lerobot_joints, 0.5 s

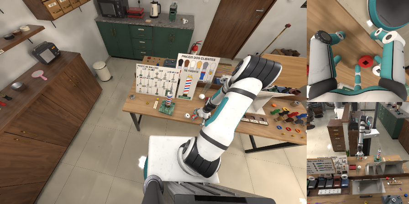R joints 32 44 120 -4 15 -97, 415 -223 16, -1 -2 -100, 36 93 -2, 103, tips 0 -60 147, 57 -19 146, 35 48 146, -35 48 146, -57 -19 147. Torso joints 755. Base. Camera 12 188 888, 54 2 -84, 3 -100 0
{"j1.pos": 31.6, "j2.pos": 44.3, "j3.pos": 120.5, "j4.pos": -4.0, "j5.pos": 15.2, "j6.pos": -96.7, "grip.pos": 65, "thumb_x.pos": 0.0, "thumb_y.pos": -59.7, "thumb_z.pos": 146.6, "index_x.pos": 56.9, "index_y.pos": -18.6, "index_z.pos": 146.4, "middle_x.pos": 35.1, "middle_y.pos": 48.4, "middle_z.pos": 146.4, "ring_x.pos": -35.3, "ring_y.pos": 48.1, "ring_z.pos": 146.4, "little_x.pos": -57.0, "little_y.pos": -18.6, "little_z.pos": 146.7, "t1.pos": 755.0, "forward.pos": 0.0, "left.pos": 0.0, "turn_left.pos": 0.0}

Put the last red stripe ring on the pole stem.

{"j1.pos": 31.6, "j2.pos": 44.3, "j3.pos": 120.5, "j4.pos": -4.1, "j5.pos": 15.1, "j6.pos": -96.6, "grip.pos": 57, "thumb_x.pos": 0.0, "thumb_y.pos": -52.3, "thumb_z.pos": 146.1, "index_x.pos": 48.2, "index_y.pos": -15.4, "index_z.pos": 145.9, "middle_x.pos": 29.7, "middle_y.pos": 40.8, "middle_z.pos": 146.0, "ring_x.pos": -29.9, "ring_y.pos": 41.4, "ring_z.pos": 146.0, "little_x.pos": -48.3, "little_y.pos": -15.4, "little_z.pos": 146.2, "t1.pos": 755.1, "forward.pos": 0.0, "left.pos": 0.0, "turn_left.pos": 0.0}
